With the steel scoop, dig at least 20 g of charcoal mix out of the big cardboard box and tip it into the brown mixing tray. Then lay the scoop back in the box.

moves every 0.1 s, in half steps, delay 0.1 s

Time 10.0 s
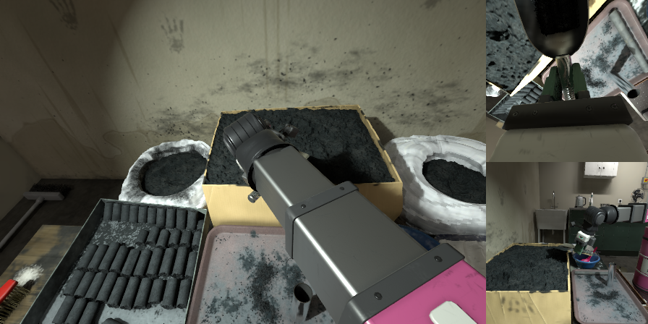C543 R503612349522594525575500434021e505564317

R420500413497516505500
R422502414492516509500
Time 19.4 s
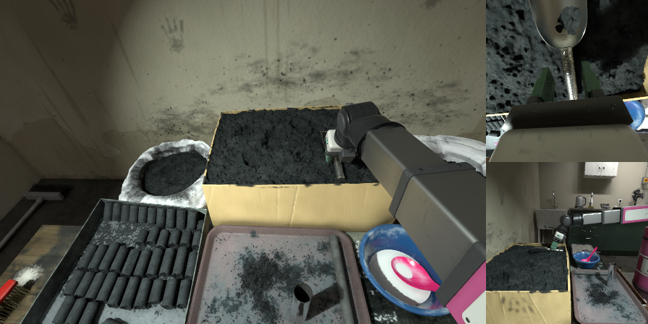C543 R557621383504592540600500491047e558575339

R497404457
R497414463
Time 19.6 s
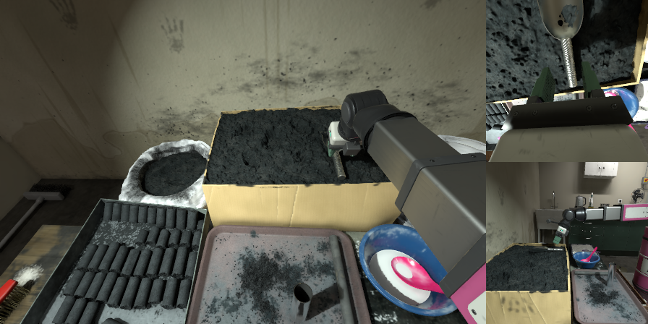C543 R557612379504592540600500491047e558567335

R497432473
R500456484
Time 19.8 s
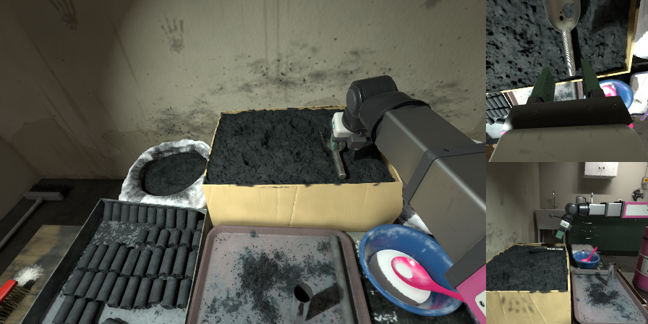C543 R557603375504592540600500491047e557559331

R501480492
hold
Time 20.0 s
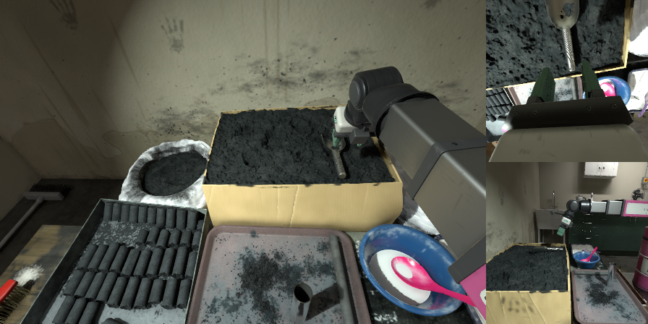C543 R556600374504592540600500491047e557555329

hold
R501498501
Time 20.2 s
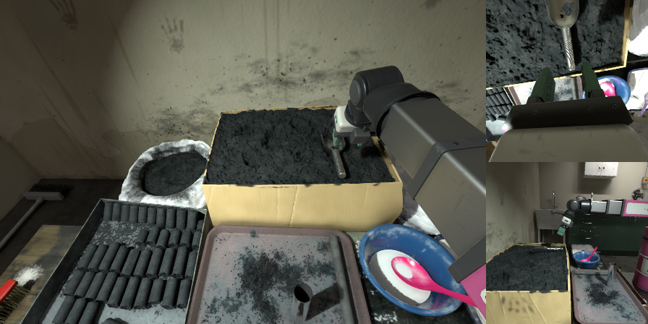C543 R556600373504592540600500491047e557554329

hold
hold
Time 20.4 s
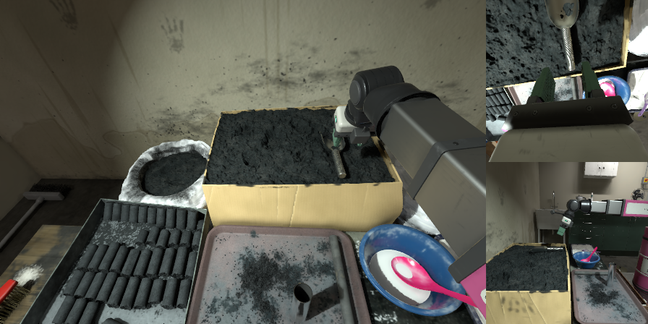C543 R557600374504592540600500491047e557554329

hold
hold
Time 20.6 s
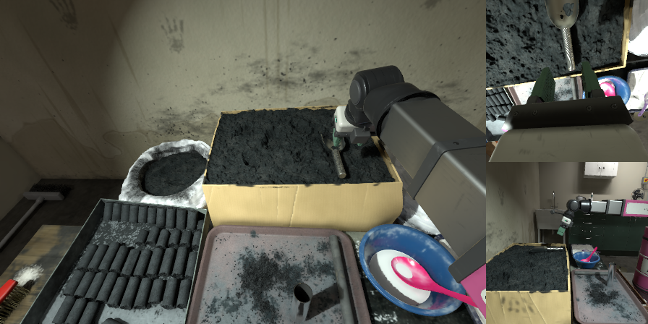C543 R557600374504592540600500491047e557554329

hold
hold
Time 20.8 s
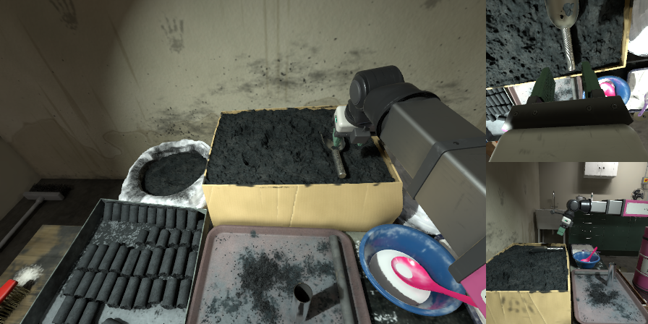C543 R557600374504592540600500491047e557554329

hold
hold
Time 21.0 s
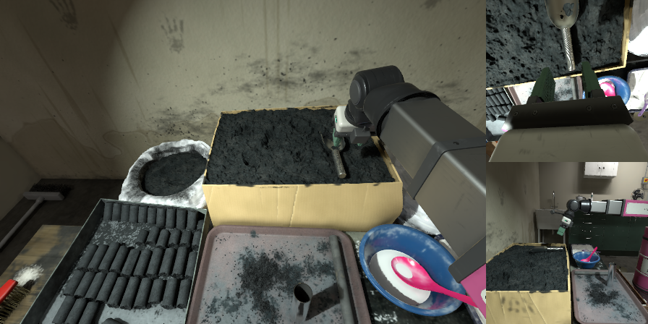C543 R557600374504592540600500491047e557554329

done
